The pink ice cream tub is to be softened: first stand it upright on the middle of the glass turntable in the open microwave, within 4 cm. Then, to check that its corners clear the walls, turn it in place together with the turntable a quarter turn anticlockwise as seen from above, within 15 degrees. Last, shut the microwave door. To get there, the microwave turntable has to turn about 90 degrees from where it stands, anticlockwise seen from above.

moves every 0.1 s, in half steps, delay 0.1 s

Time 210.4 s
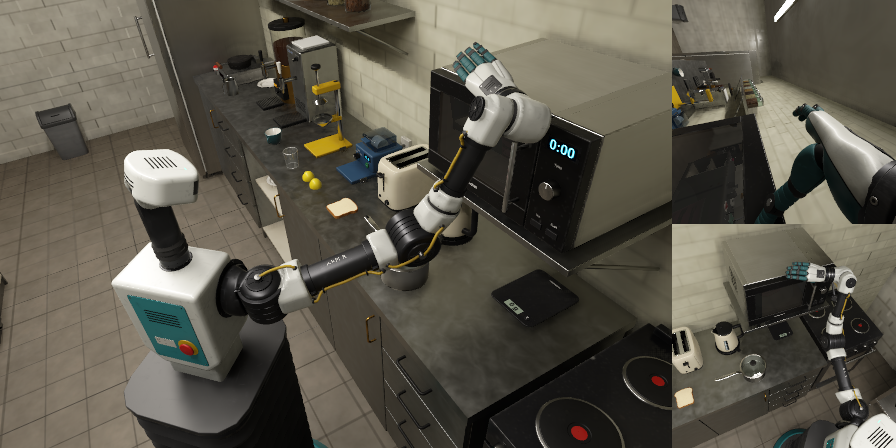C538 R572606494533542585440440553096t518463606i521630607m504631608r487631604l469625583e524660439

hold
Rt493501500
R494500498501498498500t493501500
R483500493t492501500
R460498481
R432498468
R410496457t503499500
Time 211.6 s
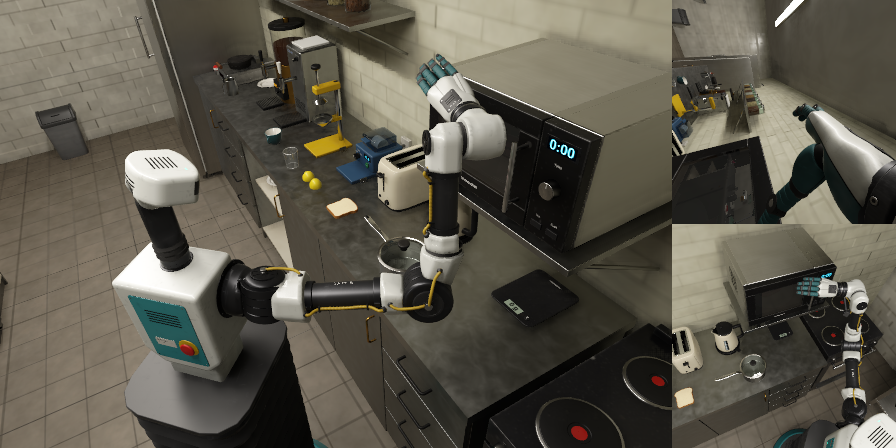C538 R550606483534541585440440553096t515464606i521630607m504631608r487631604l469625583e527671409

hold
hold
R498496503
hold
hold
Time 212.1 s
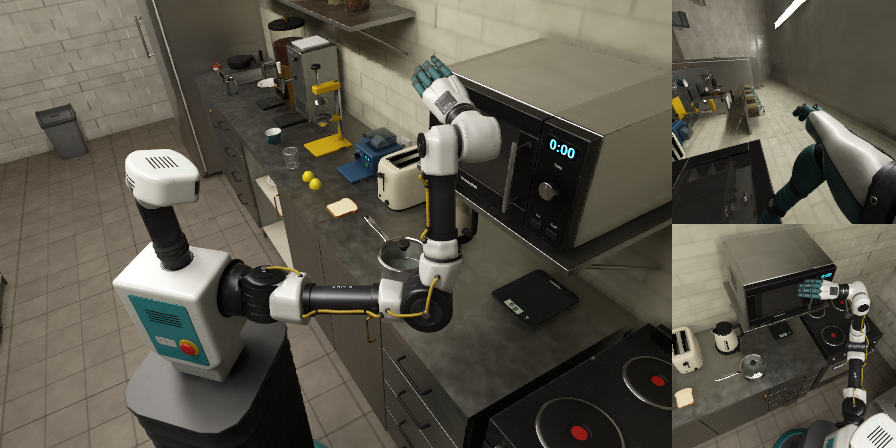C538 R548606482533541585440440552096t515464606i521630607m504631608r487631604l469625583e527670405

hold
R498496503
hold
R498496506
hold
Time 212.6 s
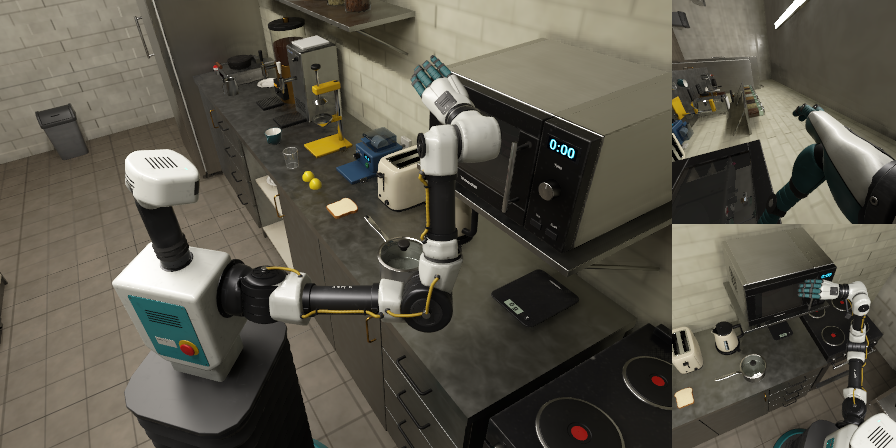C538 R548606482533541585440440552096t515464606i521630607m504631608r487631604l469625583e527670405

R498496503
hold
hold
hold
hold
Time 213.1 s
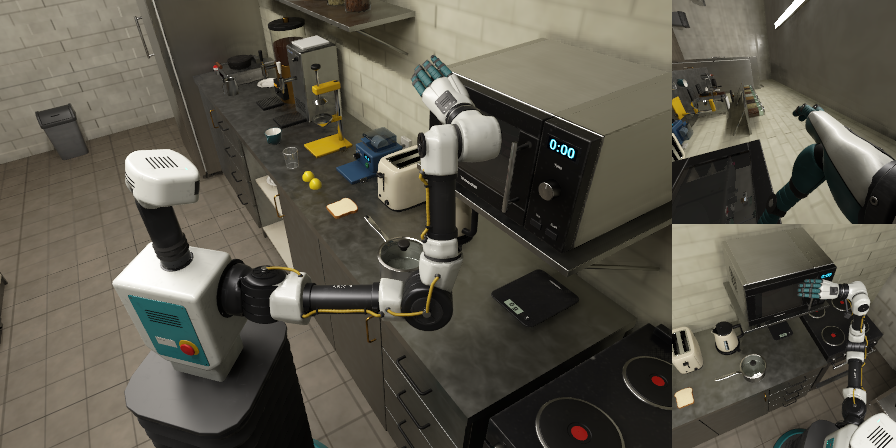C538 R548606482533541585440440552096t515464606i521630607m504631608r487631604l469625583e527671406

hold
hold
hold
hold
